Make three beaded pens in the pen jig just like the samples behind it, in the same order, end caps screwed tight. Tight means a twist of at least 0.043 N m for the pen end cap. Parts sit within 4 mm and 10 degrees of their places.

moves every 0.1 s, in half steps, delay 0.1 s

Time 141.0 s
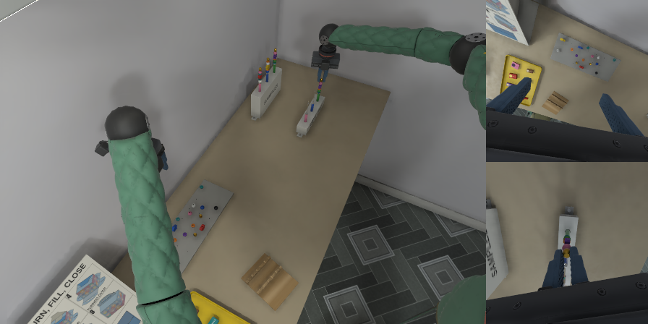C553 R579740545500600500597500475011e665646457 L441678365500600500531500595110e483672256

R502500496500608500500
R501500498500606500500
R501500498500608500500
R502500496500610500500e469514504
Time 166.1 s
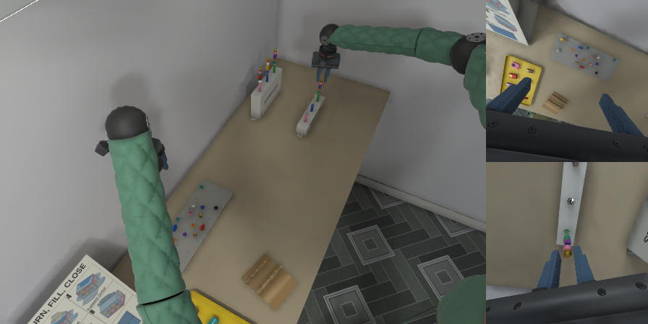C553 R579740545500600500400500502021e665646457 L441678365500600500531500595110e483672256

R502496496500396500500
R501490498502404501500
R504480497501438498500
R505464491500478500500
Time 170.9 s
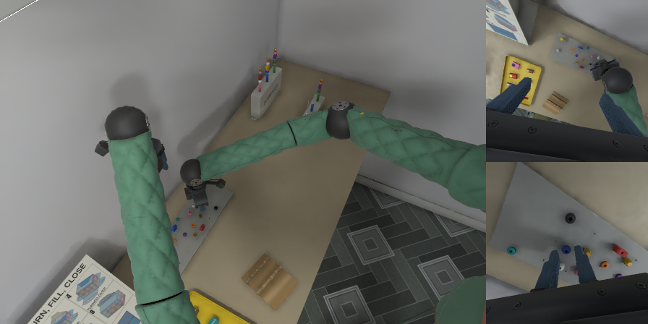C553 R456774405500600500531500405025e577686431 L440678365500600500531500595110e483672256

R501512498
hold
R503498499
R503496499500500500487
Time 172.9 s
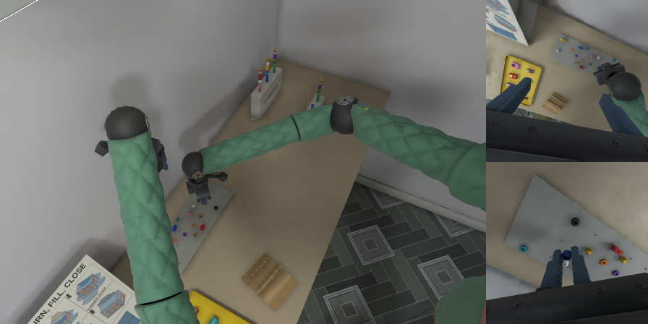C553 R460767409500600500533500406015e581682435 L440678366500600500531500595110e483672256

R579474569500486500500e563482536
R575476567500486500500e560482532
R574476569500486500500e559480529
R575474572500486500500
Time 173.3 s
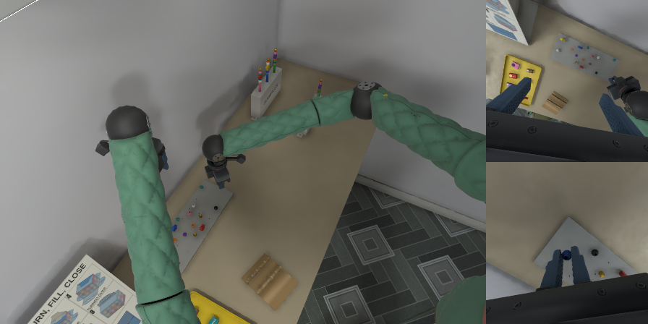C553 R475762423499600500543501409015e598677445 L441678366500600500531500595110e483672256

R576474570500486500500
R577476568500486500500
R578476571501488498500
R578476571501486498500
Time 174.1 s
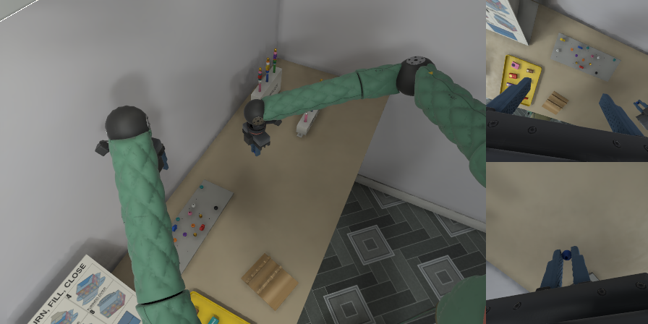C553 R508753455499600501560501420015e632662456 L441678366500600500531500595110e483672256

R579474569500486500500
R574474569501486498500
R574474569501486498500
R577474568500488500500
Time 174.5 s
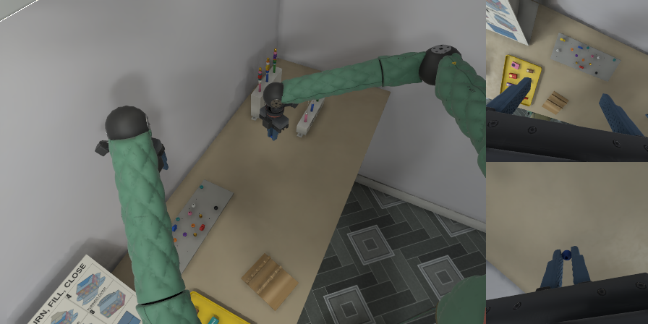C553 R525747471499600501569501427015e647655458 L441678365500600500531500595110e483672256

R575474567500488500500
R573474566500486500500
R575474567500486500500
R575474567500488500500
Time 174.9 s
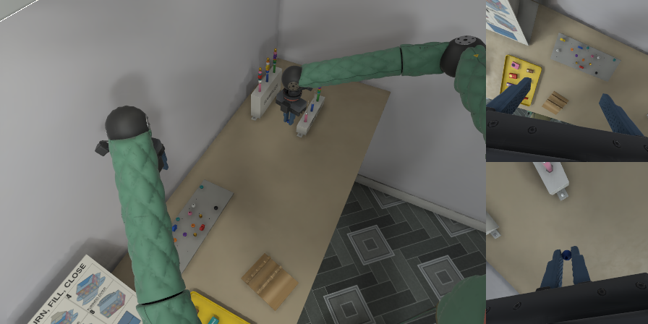C553 R542743487499600500576501435015e660647458 L441678366500600500531500595110e483672256

R575474567501488498500
R575472567501486498500
R573476568500486500500
R571478572500488500500
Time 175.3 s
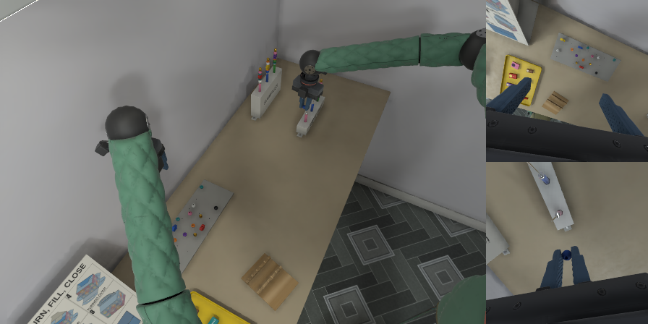C553 R558738502500600500582500443015e671641457 L441678366500600500531500595110e483672256

R558484578502488501500
R542488583502486501500
R518494568500488500500
R500498547501492498500
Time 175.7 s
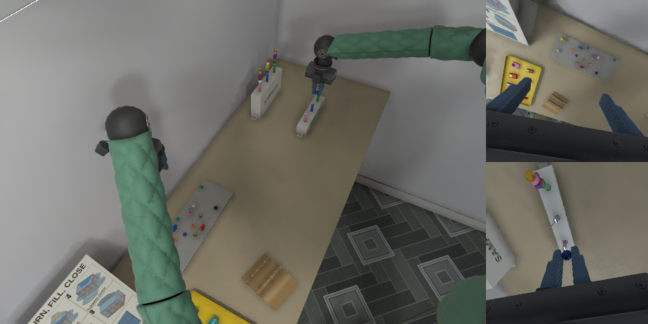C553 R571735520499600500587501452015e674638456 L441678365500600500531500595110e483672256

R496498525
hold
R502494496502500501500
R502494496
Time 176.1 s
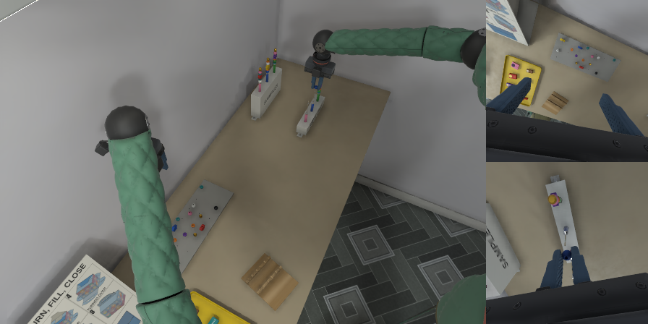C553 R570735527500600500589500455015e671641456 L440678366500600500531500595110e483672256

hold
hold
hold
hold
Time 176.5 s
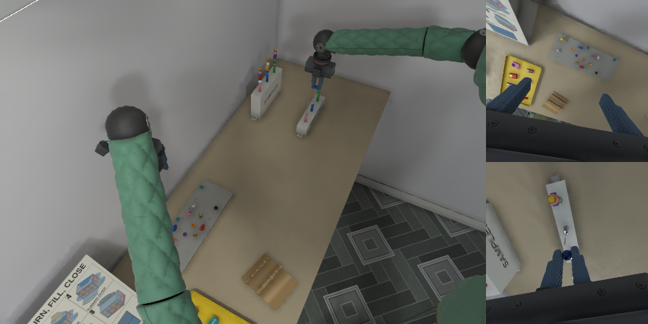C553 R570735527500600500589500455015e671641456 L441678365500600500531500595110e483672256

R503506506
R506514514
R505512512
hold
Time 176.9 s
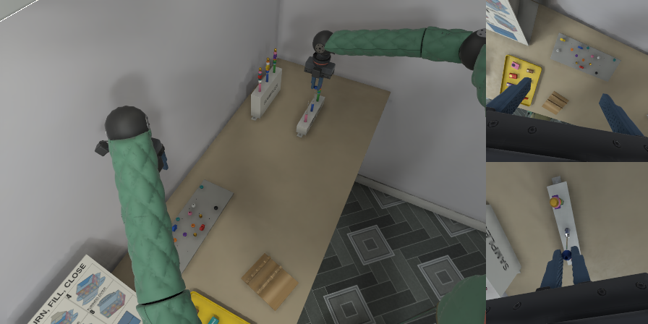C553 R571737529500600500589500455015e669642457 L440678365500600500531500595110e483672256

hold
hold
hold
R501498494
R501502494
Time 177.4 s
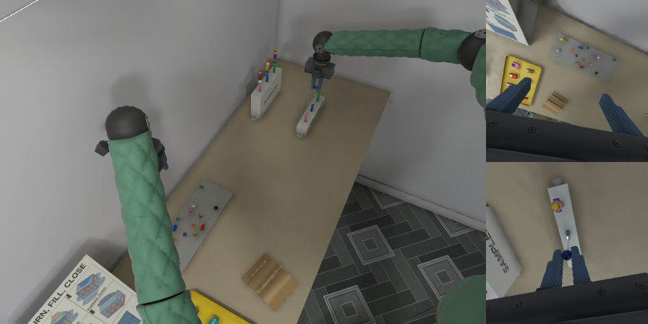C553 R571738530500600500589500455015e669642457 L441678365500600500531500595110e483672256

R499506493
R498506492
R498504495
R502506496
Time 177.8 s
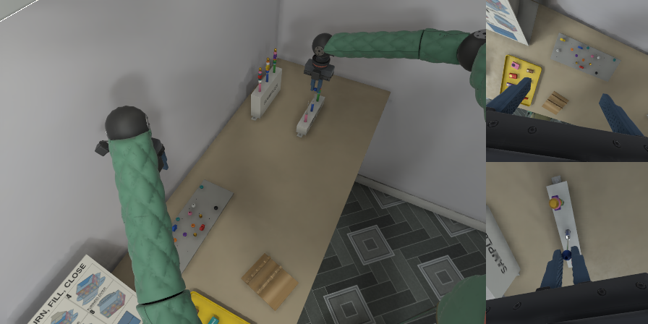C553 R570740529500600500589500455015e669643457 L441678366500600500531500595110e483672256

R505518496
R506530497e465520506
R505544498
R500550500
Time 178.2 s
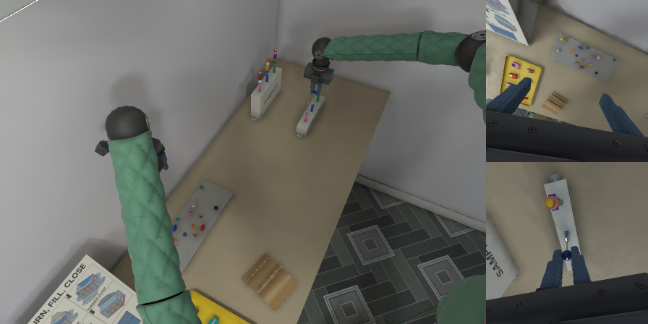C553 R571745528500600500589500455015e668644457 L441678365500600500531500595110e483672256

R502550496
R502538496
R504518497
hold
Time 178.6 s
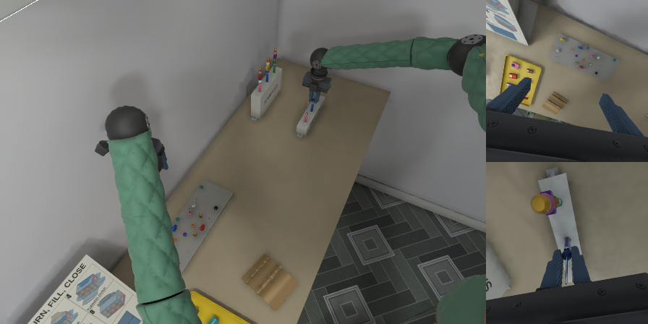C553 R571756529500600500589500455015e664647457 L440678366500600500531500595110e483672256

hold
hold
hold
R501496498500500500510
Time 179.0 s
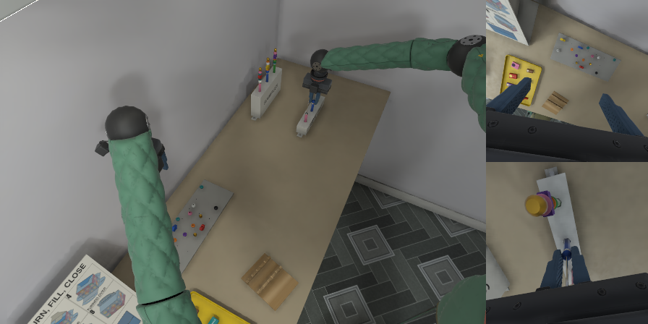C553 R571757528500600500589500455015e664648457 L441678365500600500531500595110e483672256

hold
hold
hold
R502490496
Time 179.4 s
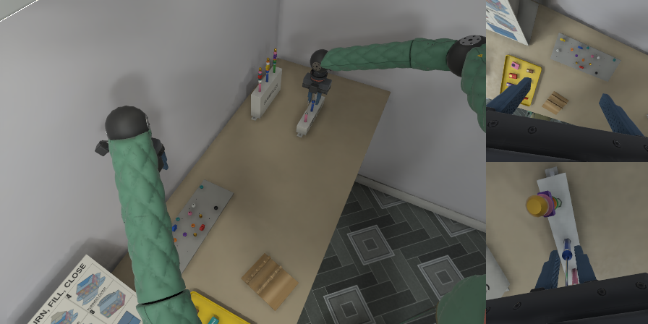C553 R571757529500600500589500455025e664648457 L440678366500600500531500595110e483672256

R501476498
R501458498
R502432496
R504412493
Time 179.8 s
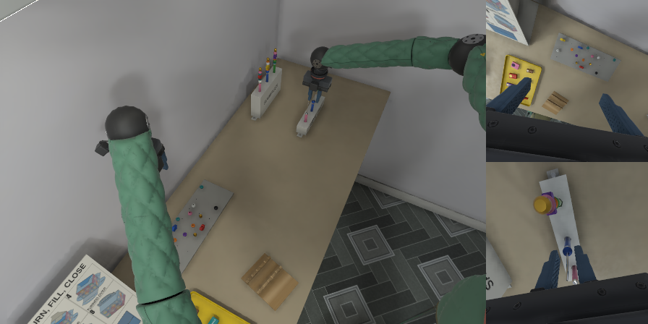C553 R571753529500600500589500455025e665646457 L440678366500600500531500595110e483672256

R510414473500496500500
R516426449500494500500
R510460422500490500500
R501490401500486500500
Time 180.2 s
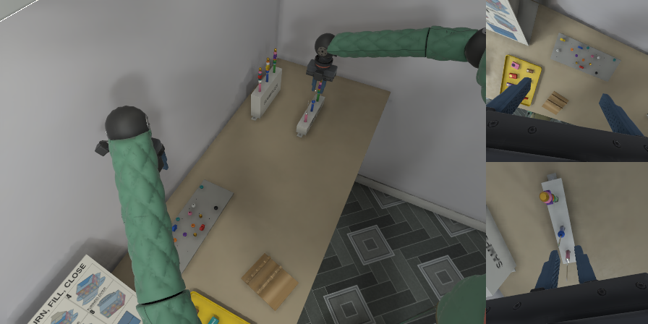C553 R573736523500600501590500457025e674638456 L441678365500600500531500595110e483672256

R481506395497482501500
R464508402497482501500
R448514406500484500500
R435516409500484500500
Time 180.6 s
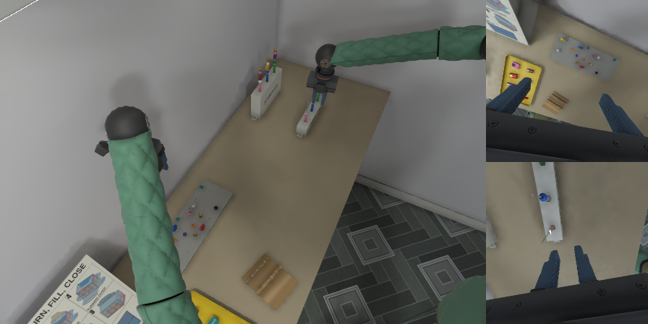C553 R569735502499600500595501468025e679635455 L441678365500600500531500595110e483672256

R429516417500486500500
R428516423500488500500
R429516426500490500500
R425516424500490500500e426544511
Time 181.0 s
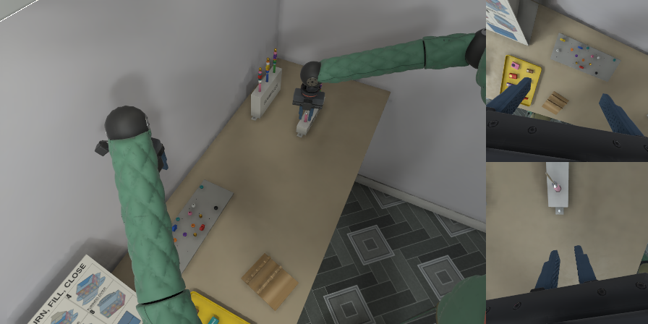C553 R554740484500600501598501478025e671641456 L440678366500600500531500595110e483672256

R425516424500488500500
R422514425499486502500
R425518424500486500500
R424516426500488500500
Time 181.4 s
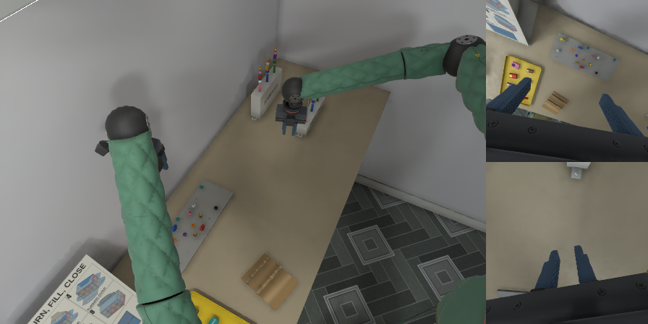C553 R537744468499600500599501487025e658649458 L441678365500600500531500595110e483672256

R423516423500486500500
R426516427500486500500
R423516423500486500500
R426516427500488500500e409540488
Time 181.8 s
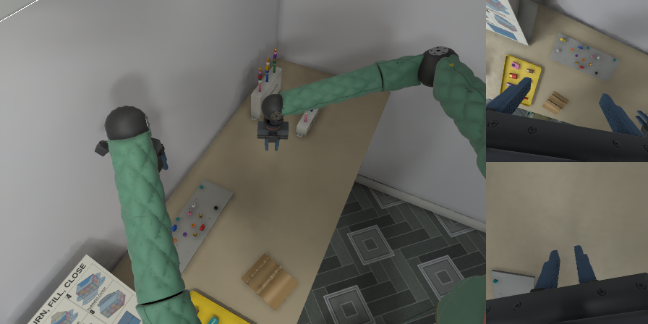C553 R519749452500600500600500498025e642658458 L440678365500600500531500595110e483672256

R424516426499488502500
R424518426501486503500
R428518427502486501500
R424518426500486500500
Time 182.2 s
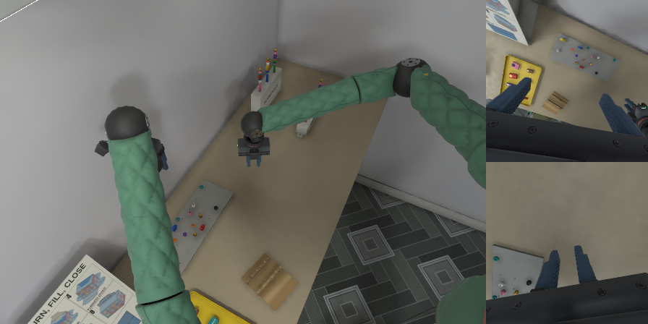C553 R503753437499600500600501508025e625666455 L440678365500600500531500595110e483672256

R425518428500486500500
R424516426500486500500e402534463
R425514428502488501500e401528461
R424514426502486501500
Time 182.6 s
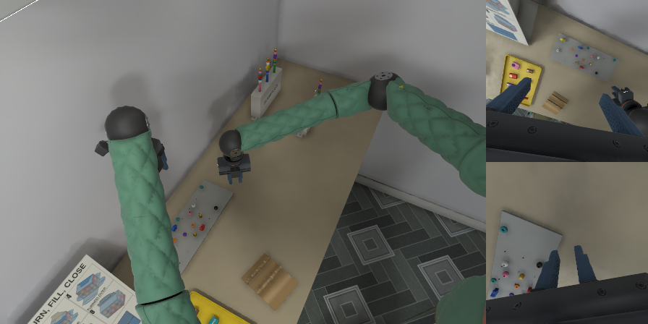C553 R486758421500600500598500518025e606673449 L440678365500600500531500595110e483672256

R427516425500486500500
R425516424499486502500
R422518425501486503500
R424518426502486501500
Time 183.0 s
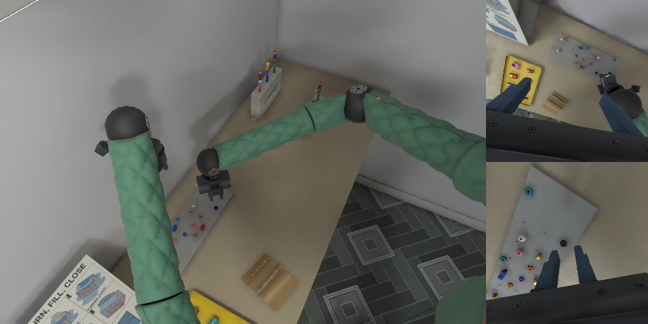C553 R469763405500600500596500528025e588679440 L440678365500600500531500595110e483672256

R428518427500488500500
R435520434500490500500e417522435
R457524452502492501500e437518448
R479522475501496503500e461518463
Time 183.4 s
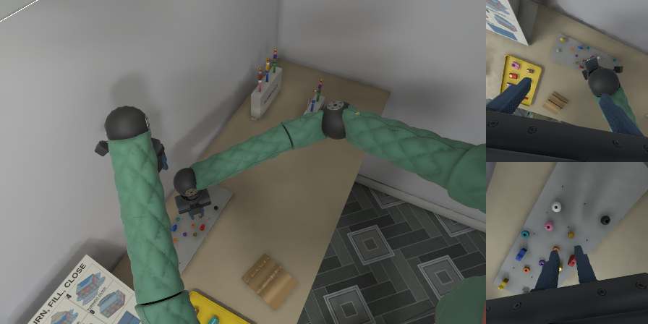C553 R453768390500600500593500537025e570684428 L440678365500600500531500595110e483672256

R494514490499498502500
hold
hold
hold
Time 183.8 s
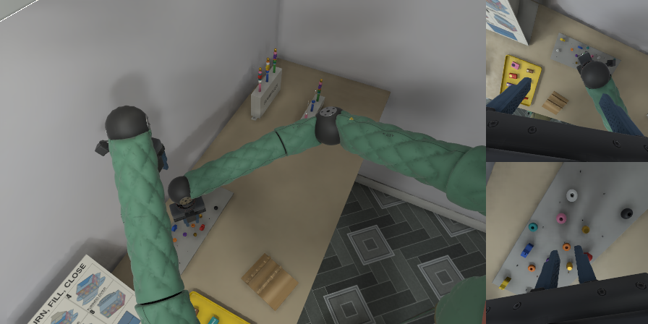C553 R450772387500600500592500539025e567685425 L441678366500600500531500595110e483672256

R499508497
R497520496
R500524496
R501520498
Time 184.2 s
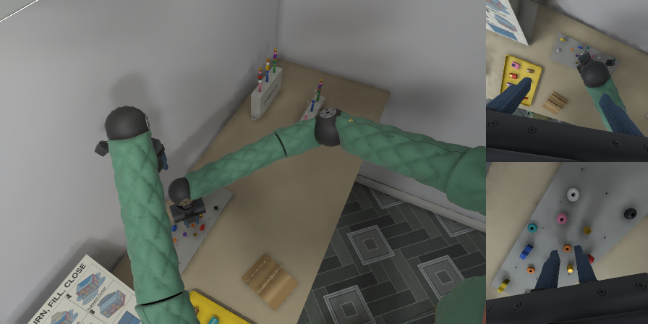C553 R449774386500600500592501540025e567686424 L440678365500600500531500595110e483672256

R503512499
hold
R503498499
R501498498500500500486
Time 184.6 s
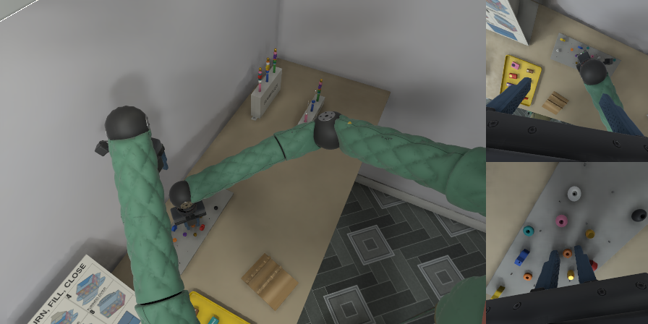C553 R449778386500600500592501540025e567688423 L440678366500600500531500595110e483672256

hold
hold
hold
R504492497
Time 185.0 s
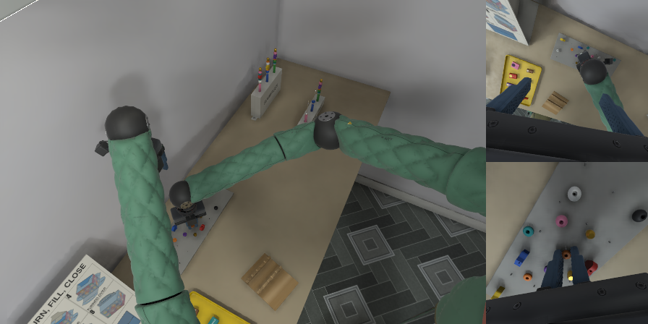C553 R449778386500600500592501540013e567688423 L440678365500600500531500595110e483672256

R502474496
R501454498
R502448496
R502456496
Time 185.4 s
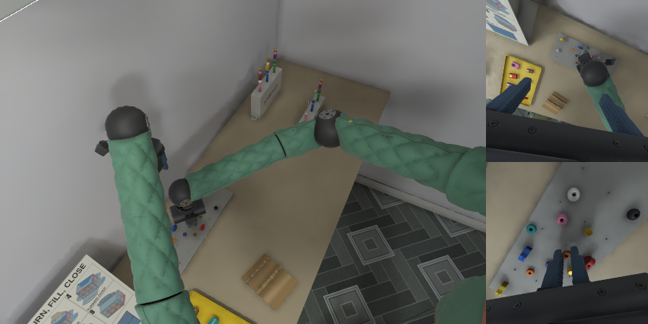C553 R449773387499600500592501539013e567686424 L440678366500600500531500595110e483672256

R502474496
R501488498
R501496498
hold
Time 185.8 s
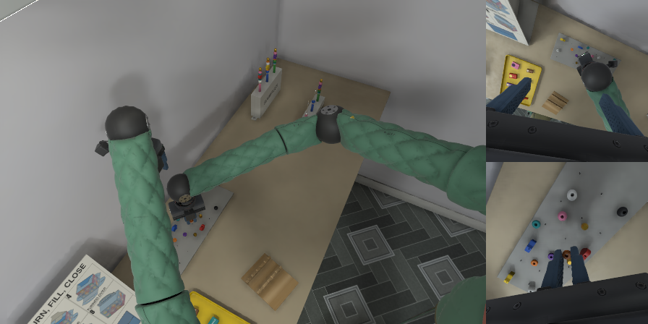C553 R449768386499600500592501540013e567684426 L441678365500600500531500595110e483672256

hold
hold
R520492513502504501500
R539486532502506501500
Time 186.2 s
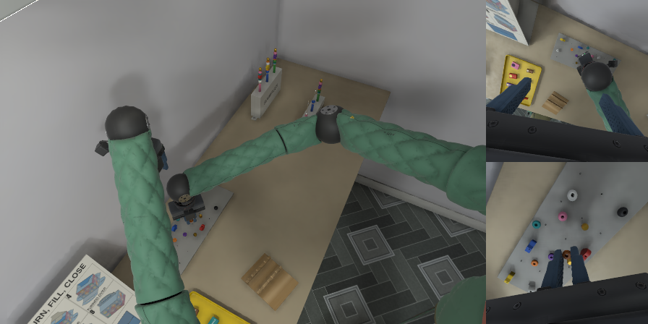C553 R450768387499600500592501539013e567684426 L440678366500600500531500595110e483672256

R557482551500510500500e539490532
R569478562500512500500
R573476566500512500500
R577476568498514499500
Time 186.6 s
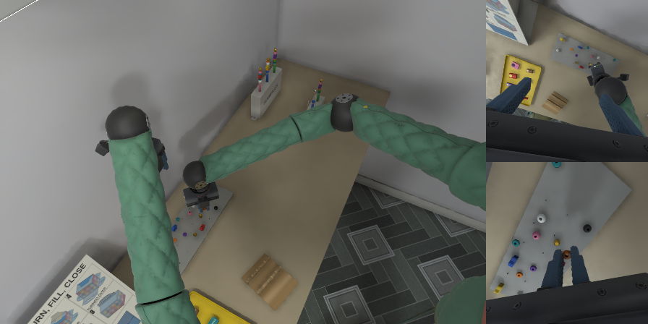C553 R463764399499600500595501532013e579681435 L441678366500600500531500595110e483672256

R573478566498514499500
R574478569501514498500
R575476567501514498500e561478530
R578476566500512500500e564474529
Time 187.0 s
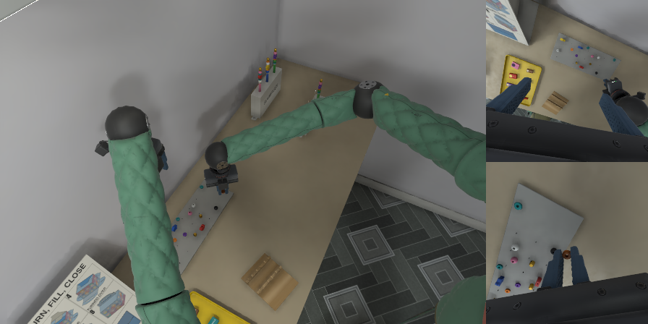C553 R479760414499600500598501522013e597677445 L440678365500600500531500595110e483672256

R576476565500512500500
R577476568500514500500
R575474567500514500500
R575476567501512498500
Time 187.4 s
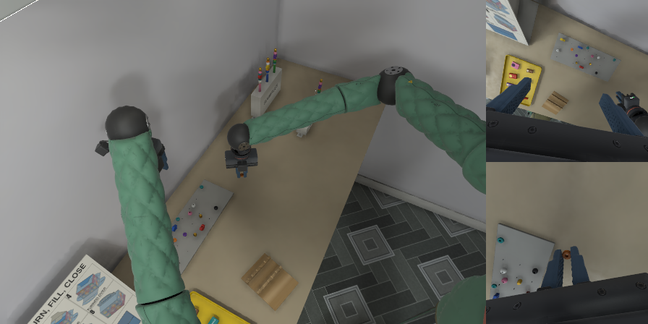C553 R496755430499600500599501512013e615670452 L441678366500600500531500595110e483672256

R577476568501514498500
R575476567500514500500
R575474567500512500500
R579474569500512500500
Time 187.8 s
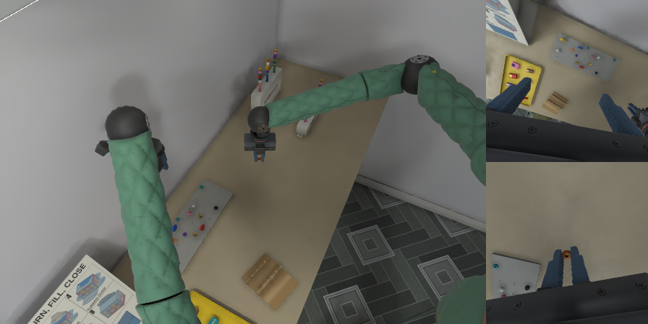C553 R512751445499600501600501502013e633663456 L441678366500600500531500595110e483672256

R578476566500514500500
R576476565498514499500
R577476568498514499500
R576476570500514500500
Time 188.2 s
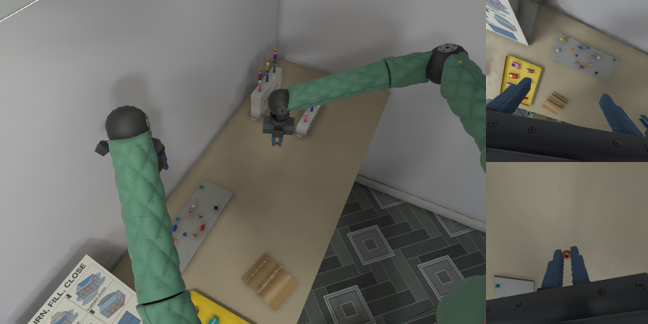C553 R529746461499600500600501491013e649655458 L441678366500600500531500595110e483672256

R575476567501512498500
R574476565501512498500
R577476568500512500500
R576476570500510500500
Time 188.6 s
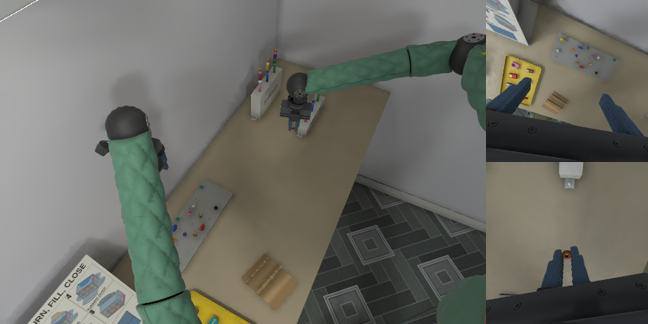C553 R545742476500600500598500482013e663646457 L441678366500600500531500595110e483672256

R576476570500510500500
R573476571500510500500
R569476575502512501500
R562476579502514501500
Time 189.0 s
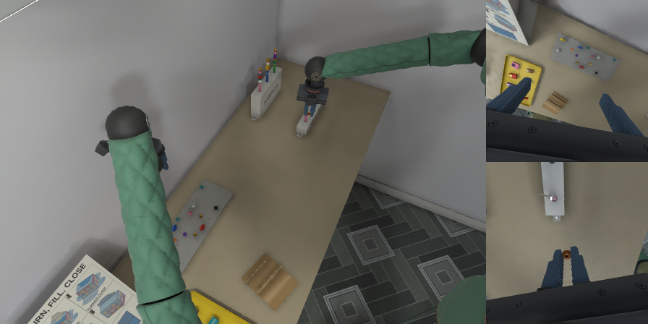C553 R562737492500600500597500474013e675638456 L441678365500600500531500595110e483672256

R551480586500518500500
R539486593501520498500
R517494595501516498500
R501500591500512500500
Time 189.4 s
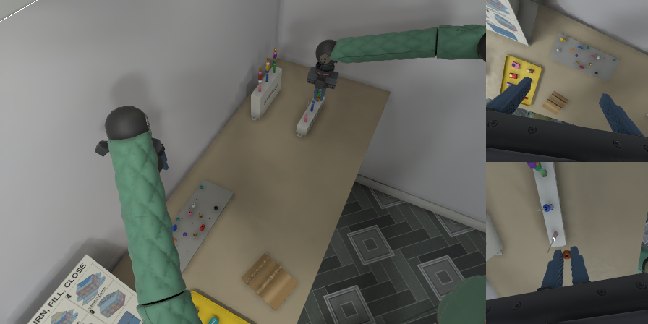C553 R571734512500600500592500461013e678635455 L441678365500600500531500595110e483672256

R495502572502510501500
R495500547503508499500
R498498521
R499496506
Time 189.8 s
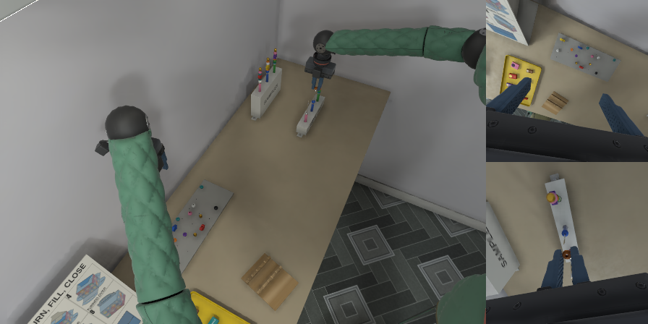C553 R570736527500600500589500455013e671641456 L440678366500600500531500595110e483672256

hold
hold
hold
hold
